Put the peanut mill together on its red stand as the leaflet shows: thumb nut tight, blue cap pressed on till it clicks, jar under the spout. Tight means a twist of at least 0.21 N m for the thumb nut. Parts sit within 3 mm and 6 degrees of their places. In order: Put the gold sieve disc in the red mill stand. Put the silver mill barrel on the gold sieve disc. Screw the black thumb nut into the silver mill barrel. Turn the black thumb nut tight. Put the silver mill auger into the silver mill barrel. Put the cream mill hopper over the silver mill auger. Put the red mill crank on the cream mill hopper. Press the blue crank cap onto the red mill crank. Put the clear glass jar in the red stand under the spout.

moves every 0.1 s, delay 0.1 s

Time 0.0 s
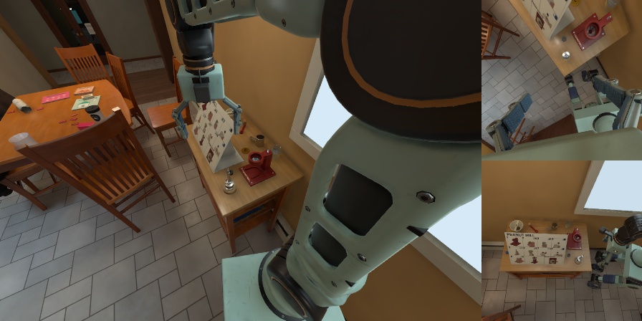C548 R475577350500600500599500513138e520500275 E492548

hold
B503497500
B509491500
B518482500
B525476500
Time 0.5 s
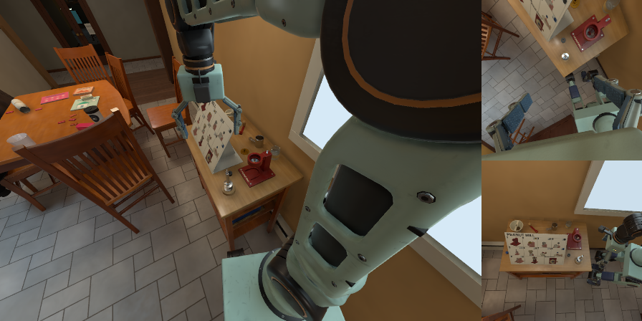C548 R475577350500600500599500513138e519500274 E492548

B529472500
B528472500
B525475500
B518482500
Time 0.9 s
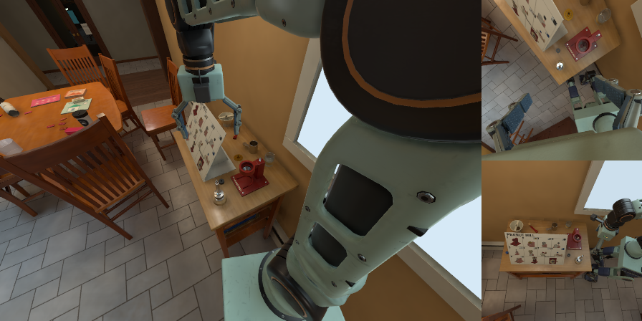C548 R475577350500600499599500513138e518500273 E492548

B509491500
hold
hold
hold
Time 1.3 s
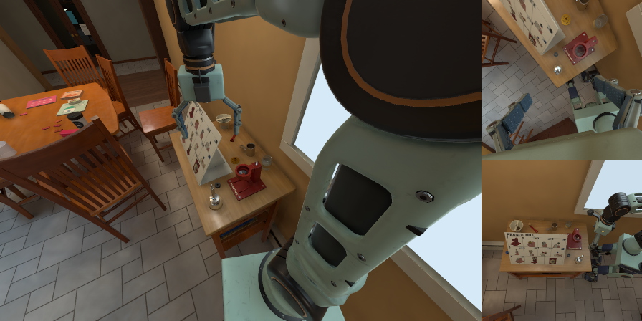C548 R475577350500600499599500513138e520500275 E492548

hold
hold
R499500500
R495502503501501500500
R490504508502503500500
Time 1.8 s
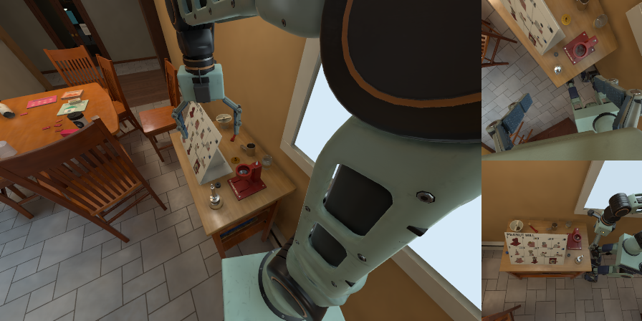C548 R475577350500600500599500513138e520500275 E492548

R482506513503506500500
R475509518505508500500
R468511523507510499500
R463513526507511499500
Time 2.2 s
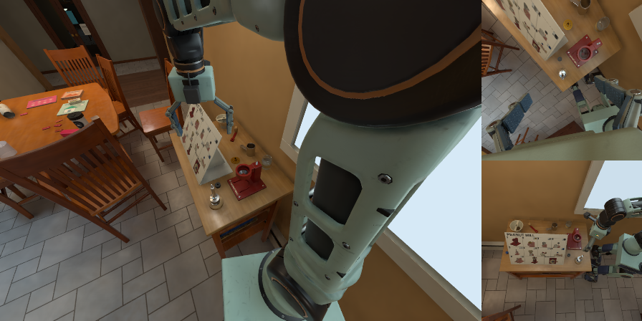C548 R467579355501600504600499505138e515501279 E492548

R460514529508512500500
R460514530509512500500
R461514529509512500500
R463516530508512501500
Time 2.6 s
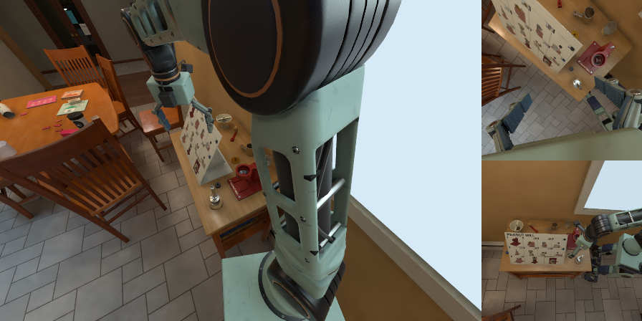C548 R451585367504599515599498487138e503506289 E492548

R468519532508511501500
R475523532508511500500
R481528534508511500500
R486532535508510500500
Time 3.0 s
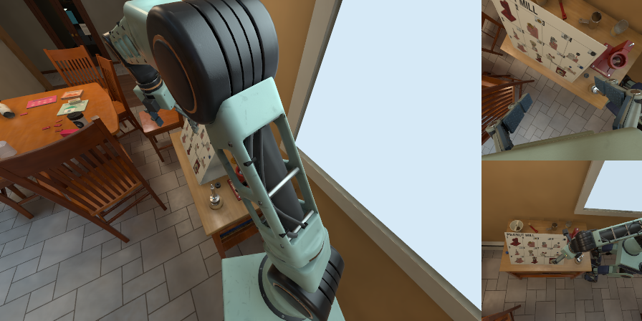C548 R437593380508597524595500469138e489514298 E492548

R489532536508509500500
R489531536507509500500
R490528531506508500500
R493524526505507500500
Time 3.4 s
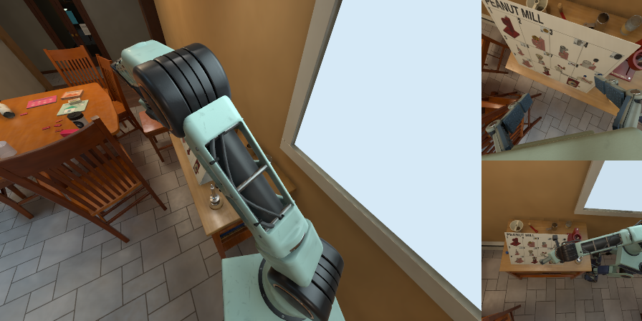C548 R431607396513594532590503456138e477526307 E492548

R496516518504505501500
R498510512503503501500
R500504506
R500501502501500500500
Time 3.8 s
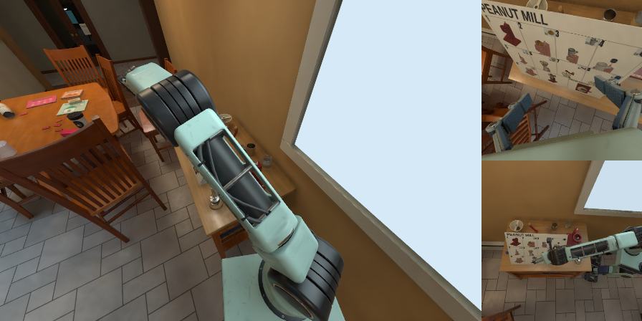C548 R429615404516592536585505448138e472535312 E492548

hold
hold
hold
R503498496499498500500
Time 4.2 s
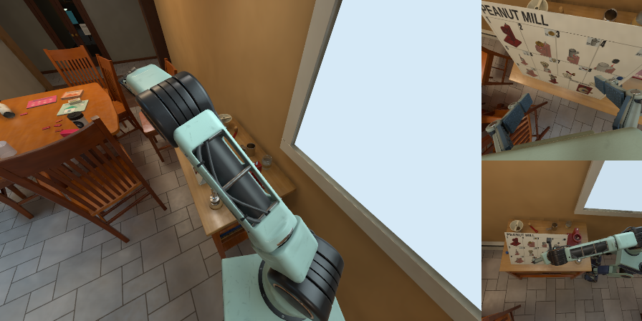C548 R429615404516592536585506448138e472534312 E492548

R506495491498496500500
R511490485496493501500
R516487480493491501500
R521482474491489501500
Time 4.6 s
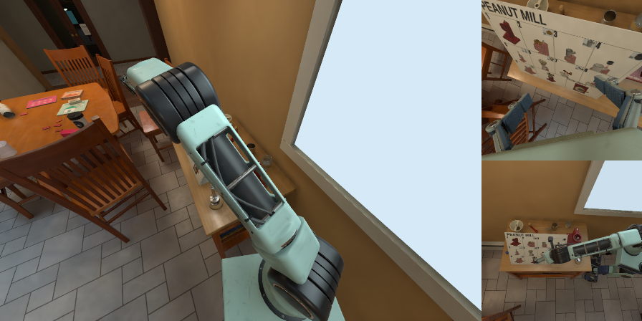C548 R432612400512593533589504455138e478526308 E492548

R522481469490487501500
R523479467489486501500
R524479467489486500500
R525479467489485500500
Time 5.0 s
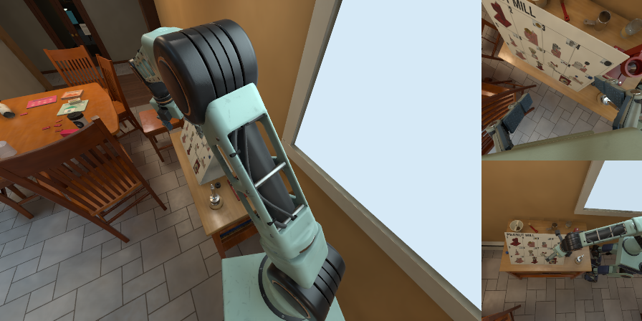C548 R442604386505597522596501474138e492515302 E492548

R525480468489485501500
R527482472489486500500
R529485477490486500500
R532491483492486500500
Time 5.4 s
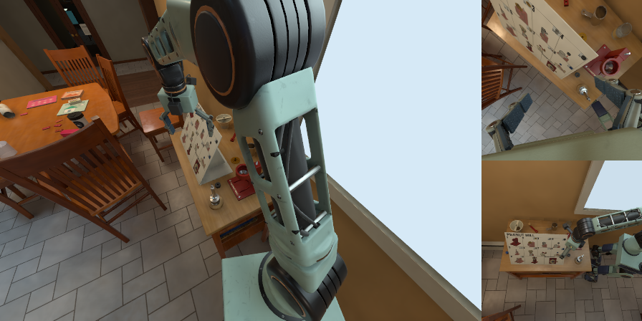C548 R452596375501599510600500493138e500509298 E492548

R536496490493487500500
R539502498495487499500
R542506505497487499500
R544509510499487499500
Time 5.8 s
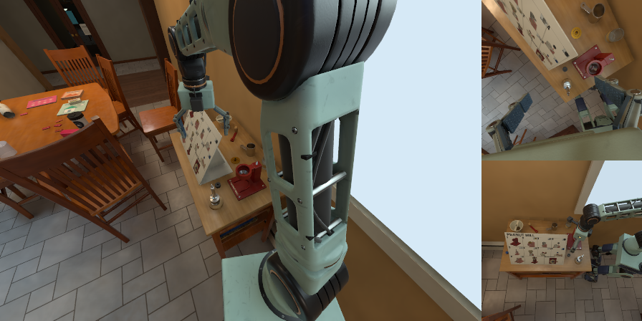C548 R467594370500600501599500514138e509506294 E492548

R545511513500488499500
R546513514500488499500
R546513513500488500500
R540511511500489500500
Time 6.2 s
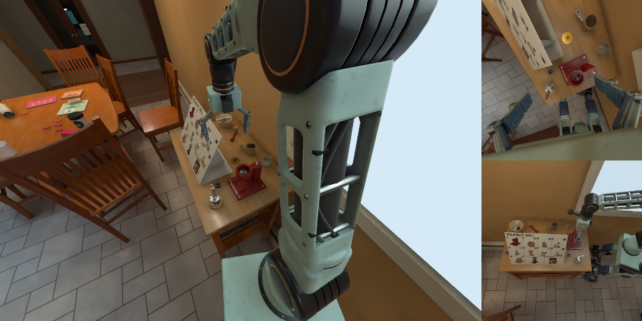C548 R487599375500600500594500533138e514505295 E492548

R531508509500491499500
R521506506500494499500
R514504503500497499500
R508501501
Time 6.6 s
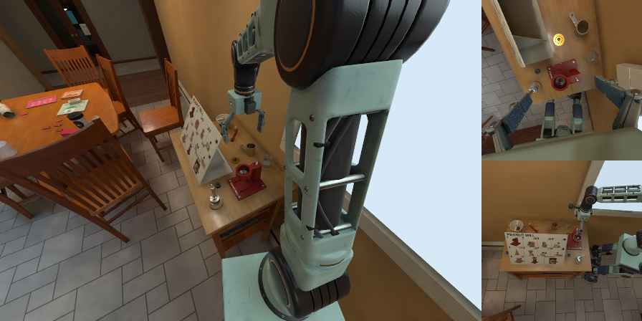C548 R501603379500600500589500546138e517506297 E492548

hold
R500500501500500500500
hold
hold
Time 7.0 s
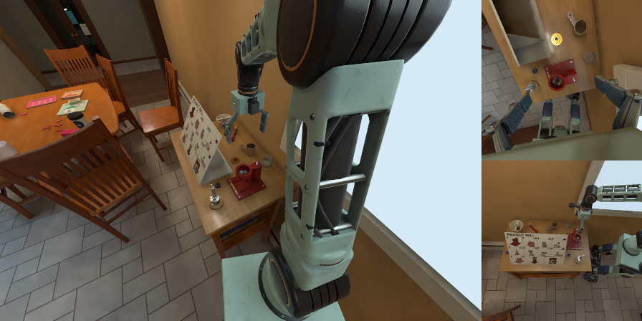C548 R503603380500600500589500547138e518506297 E492548

R499502503500500500486
R499506508500500500473
R499510515
R498514521500500500469
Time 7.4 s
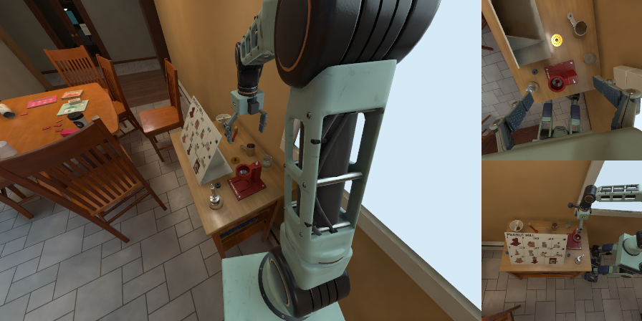C548 R502604381500600500588500547128e517507299 E492548

R496518526
R494522529501499500482
R493525528
R492528526501500500478
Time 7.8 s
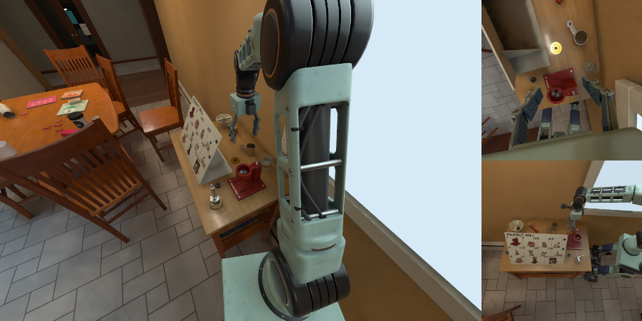C548 R501612392500600499588500547091e514512310 E492548

R489530523e488520526
R488532521501500500479
R487532519
R487532518501500500487
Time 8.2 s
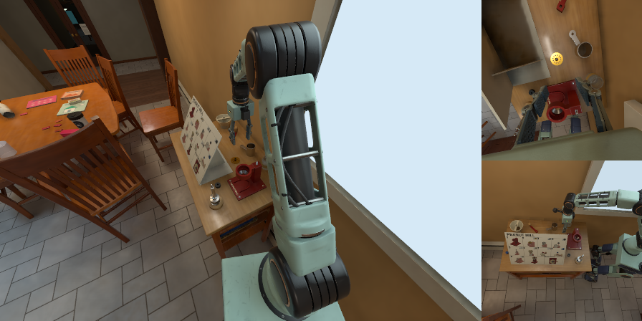C548 R496627403501600500588500547058e509524325 E492548

R489527516
R491523513
R494515509
R496510505
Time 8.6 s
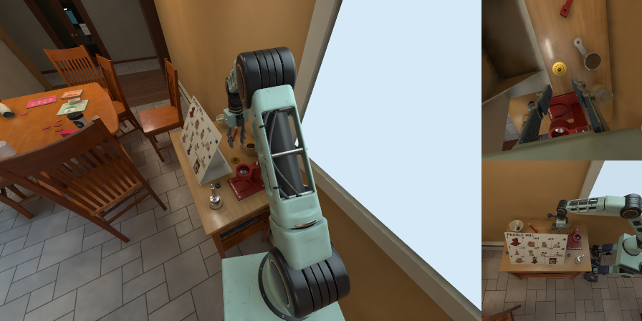C548 R492637409501600500588499547050e507530331 E492548

R498504502
hold
hold
hold
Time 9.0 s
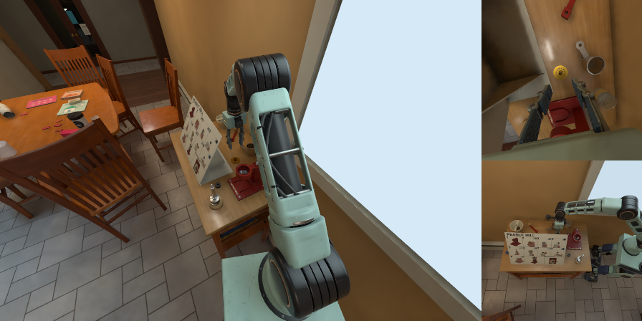C548 R491640411501600500588499547050e506532332 E492548

hold
R500504501500500500497
R500509501499500500493
R499516501
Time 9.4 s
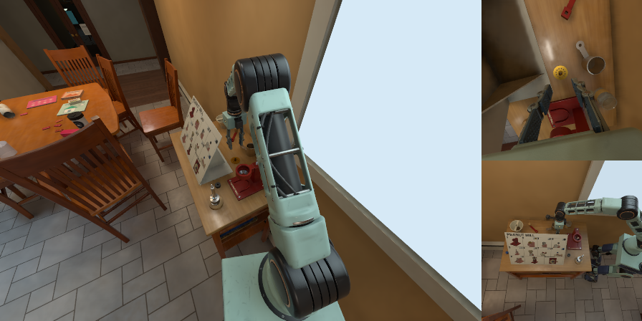C548 R491641411501600500588499547046e506532333 E492548

R498522501500501500497
R498528501
R499532501500500500497
R499530501
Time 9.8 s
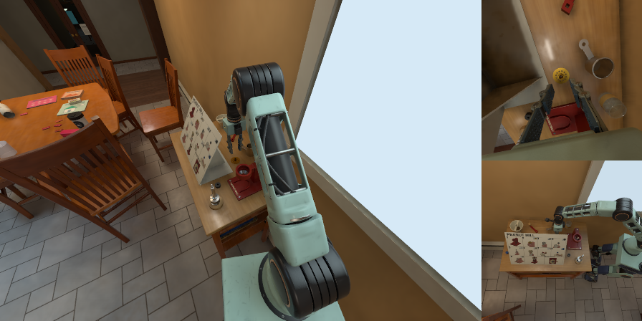C548 R490651411501600499589500546038e505537336 E492548

R498524501500500501497
R498516500
R500510500
R500505500
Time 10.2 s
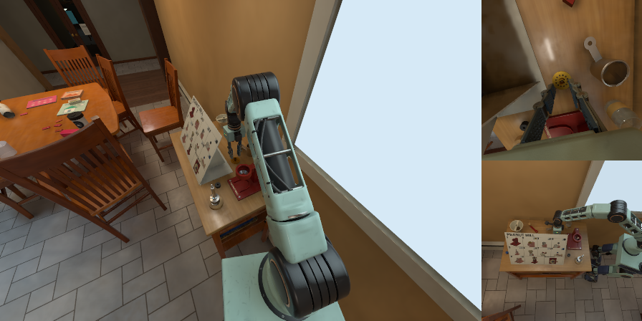C548 R489660411500600499588500547034e504543339 E492548

hold
hold
hold
R500502500
R500505500500500500497
